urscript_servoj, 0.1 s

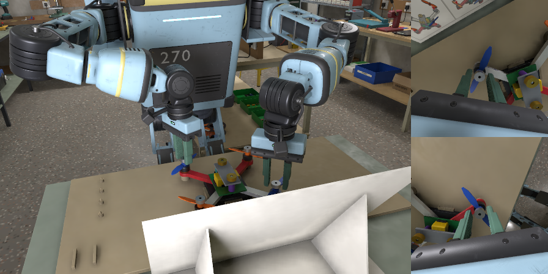R joints 110 29 -109 120 -100 73 159, 369 -95 80, 0 0 -100, -92 -40 0, 31. L joints 101 18 -93 76 82 -82 -160, 551 85 79, 0 0 -100, -62 -79 0, 31. Torso joints 455. Base. Camera 1126 -220 525, -87 21 -45, 26 96 -4
servoj([1.9267, 0.5062, -1.9088, 2.0944, -1.7518, 1.2804, 2.7803]) # right
rq_move(183) # right
servoj([1.7599, 0.3212, -1.6268, 1.3305, 1.4365, -1.4269, -2.7848]) # left
rq_move(182) # left
set_torso([0.455])
set_base([0.000, 0.000, 0.0000])

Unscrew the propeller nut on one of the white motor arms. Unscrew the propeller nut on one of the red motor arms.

servoj([1.9283, 0.5055, -1.9104, 2.0945, -1.7512, 1.2789, 2.7286]) # right
rq_move(231) # right
servoj([1.7574, 0.3245, -1.6231, 1.3363, 1.4332, -1.4294, -2.7302]) # left
rq_move(231) # left
set_base([0.000, 0.000, 0.0001])
